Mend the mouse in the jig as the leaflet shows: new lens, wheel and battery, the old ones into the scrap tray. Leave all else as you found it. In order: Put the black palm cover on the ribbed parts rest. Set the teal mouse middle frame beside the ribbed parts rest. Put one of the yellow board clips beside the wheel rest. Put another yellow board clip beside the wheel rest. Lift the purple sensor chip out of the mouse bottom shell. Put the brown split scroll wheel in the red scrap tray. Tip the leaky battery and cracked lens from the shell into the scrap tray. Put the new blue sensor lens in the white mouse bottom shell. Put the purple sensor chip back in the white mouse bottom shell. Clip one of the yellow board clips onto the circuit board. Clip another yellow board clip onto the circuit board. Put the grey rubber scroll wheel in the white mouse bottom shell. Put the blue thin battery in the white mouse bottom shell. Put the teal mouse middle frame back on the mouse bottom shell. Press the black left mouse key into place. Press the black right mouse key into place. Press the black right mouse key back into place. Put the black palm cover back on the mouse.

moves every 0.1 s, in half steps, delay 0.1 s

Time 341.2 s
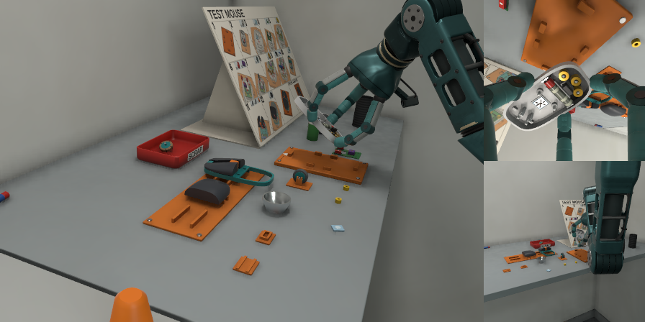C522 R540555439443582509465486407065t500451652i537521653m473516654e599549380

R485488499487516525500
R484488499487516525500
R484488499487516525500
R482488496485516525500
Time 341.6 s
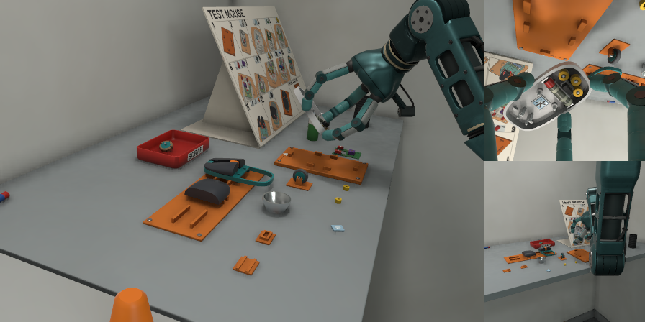C522 R537552439430570510458471414065t500451652i537521653m473516654e600550378

R482490498484516524500
R482492498484514522500
R479492499483516520500
R477492499482516515500
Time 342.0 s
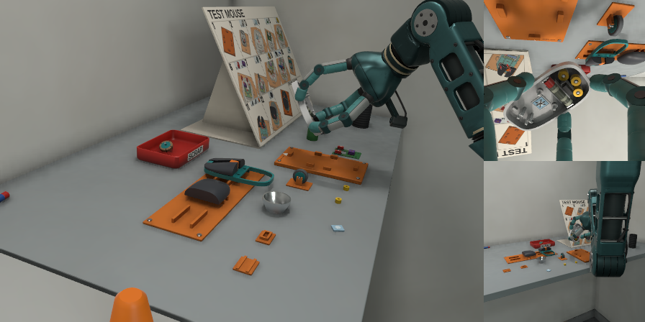C522 R532549438419558512456453424065t500451652i537521653m473516654e601550377

R477492499479516512500
R475492498477518511500
R475492500478518510500
R475492500478516510500
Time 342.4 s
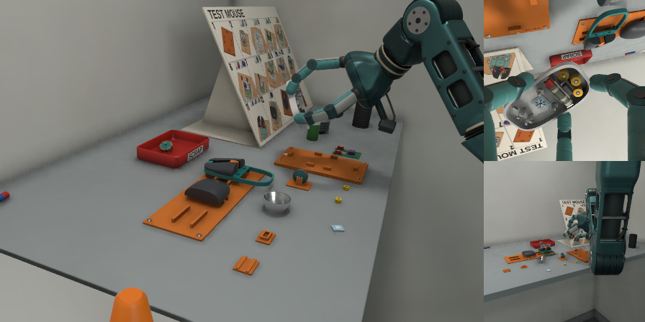C522 R527548438415551514452438438065t500451652i537521653m473516654e599549379

R475492500476516509500
R472492501474516508500
R472494501474516508500
R472494501477516507500
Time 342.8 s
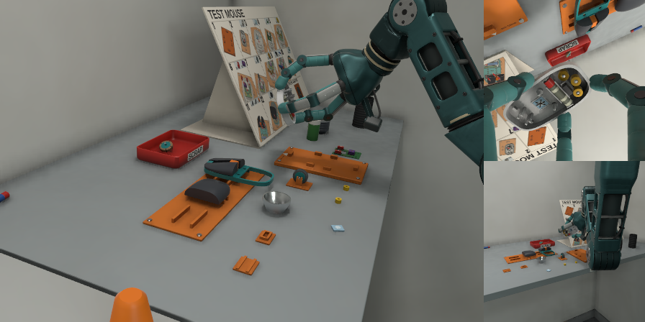C522 R521546438414548516450425457064t500451652i536521653m473516654e595548384

R472494501479516508500
R472494501482516509500
R472494501484516511500
R472496501484516511500
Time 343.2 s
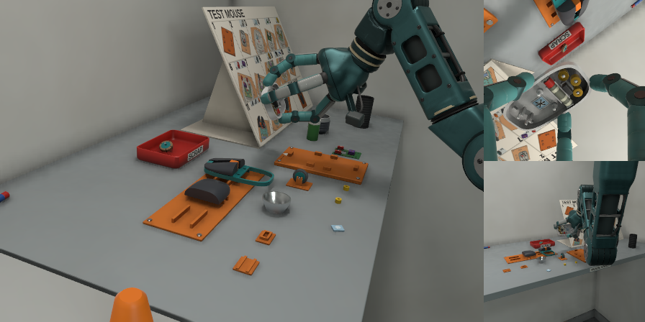C522 R515545439413546520451416477064t500451652i536521653m473516654e590547387

R470496503482516511500
R469496504480516510500
R471498505478514510500
R473500506478514510500
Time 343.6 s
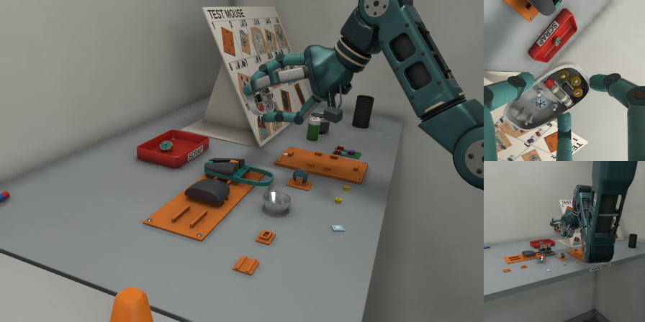C522 R508544440412542525456410495064t500451652i536521653m473516654e587546389

R470498507476514509500
R466498506474514508500
R466498506474512508500
R466498506472512508500
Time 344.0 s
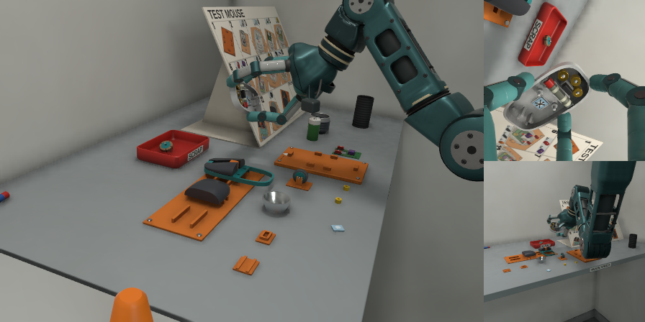C522 R502543441413541527463409516064t500452652i536521653m473516654e583544393

R468498508470512507500
R468498508468512506500
R470500509467510504500
R469502511465510503500
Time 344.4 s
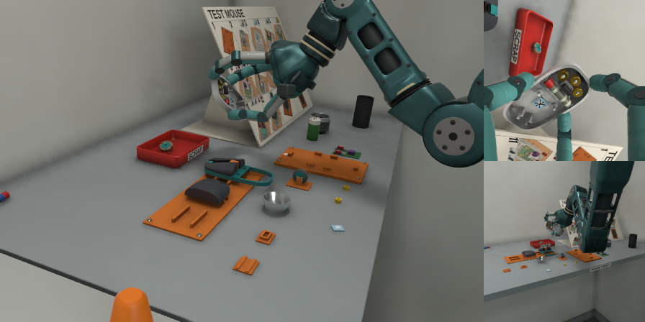C522 R494543443413542526470413540064t500452652i536521653m473516654e579541397

R467502510466512506500
R466502512468514506500
R467502510472516508500
R467502510473520510500
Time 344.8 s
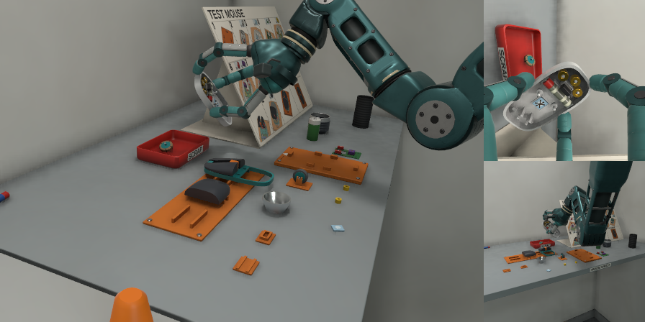C522 R487544445414545523478425563064t500452652i536521653m473516654e574538403

R465504511473520510500
R464504513473520510500
R466506514475522511500
R468506515475522511500
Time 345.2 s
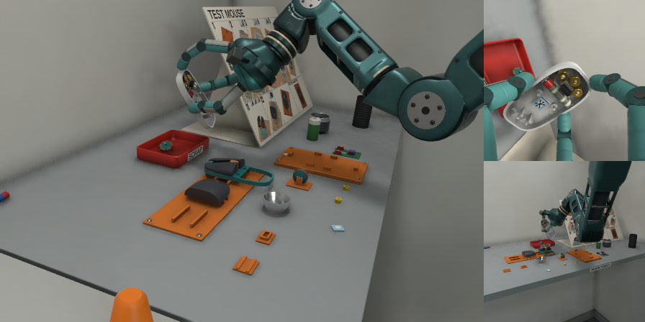C522 R479545448414544527493439579064t500452652i536521653m473516654e571535404

R465504516473520510500
R465504516474520508500
R466504518473520504500
R469504517476518503500
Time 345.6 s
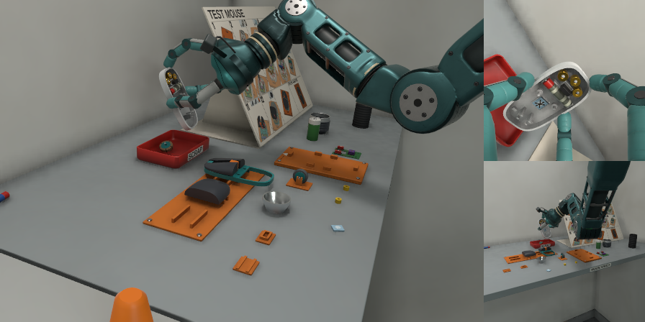C522 R471546451416544532511456589064t500452652i536521653m473516654e568533406

R482500511485510501500
hold
hold
R501500498
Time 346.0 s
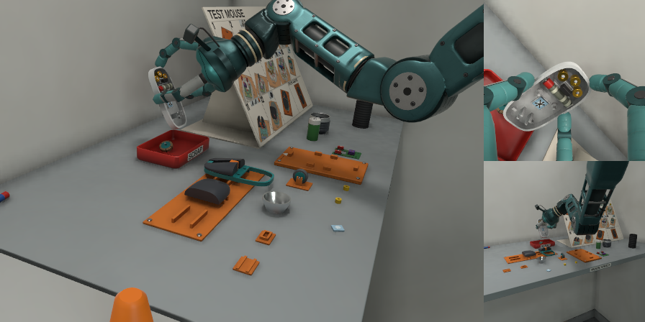C522 R467547454418547533519467593064t500452652i536521653m473516654e565530408

R501502498501500503500
R501506498505500510500
R503510499510500520500
R504514499512500527500
